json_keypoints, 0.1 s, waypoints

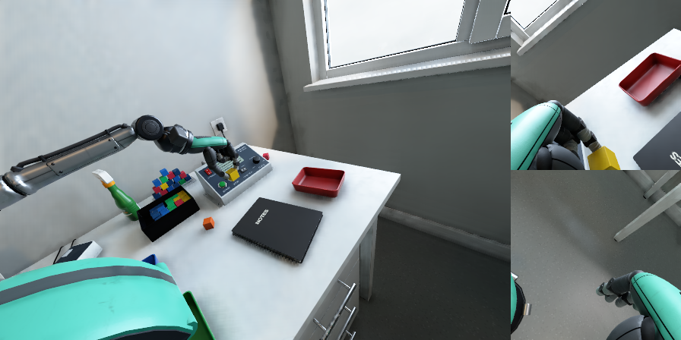R 168 -340 517, -33 0 -94, 94 0 -33, 96, tips 15 -12 123, 21 106 124, 4 106 125, -13 107 122, -28 104 102. L 434 473 893, 12 -4 -99, -99 2 -12, 11, tips 15 -29 124, 15 -65 125, 6 -45 63, -10 -42 56, -22 -42 51. Base. Head 48 15. Camera 233 70 1117, 50 72 -48, 69 -67 -28
{"right": {"points": [207.9, -340.5, 630.0, 113.3, -340.3, 536.2, 222.7, -340.0, 497.6], "thumb": [15.0, -12.0, 123.1], "index": [21.1, 105.7, 124.2], "middle": [4.0, 106.2, 125.3], "ring": [-12.5, 106.7, 121.6], "little": [-28.2, 104.4, 102.2]}, "left": {"points": [419.9, 477.8, 1012.0, 418.7, 473.7, 891.1, 449.4, 473.0, 894.8], "thumb": [15.2, -29.0, 124.3], "index": [15.5, -64.9, 125.0], "middle": [6.4, -45.1, 62.9], "ring": [-10.3, -42.2, 55.8], "little": [-21.9, -41.9, 50.5]}, "base": [0.0, 0.0, 0.000], "head": [0.836, 0.262]}

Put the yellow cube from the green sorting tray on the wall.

{"right": {"points": [206.7, -340.8, 630.3, 113.0, -340.7, 535.5, 222.8, -340.3, 497.9], "thumb": [14.9, -11.9, 123.1]}, "left": {"points": [419.1, 504.5, 1012.0, 423.8, 500.7, 891.7, 443.6, 502.5, 894.1], "thumb": [16.1, -41.0, 120.9], "index": [16.4, -53.9, 121.7], "middle": [6.5, -44.4, 62.7], "ring": [-10.6, -42.4, 55.7], "little": [-21.1, -40.9, 51.2]}, "base": [0.1, -0.2, 0.000], "head": [0.835, 0.264]}
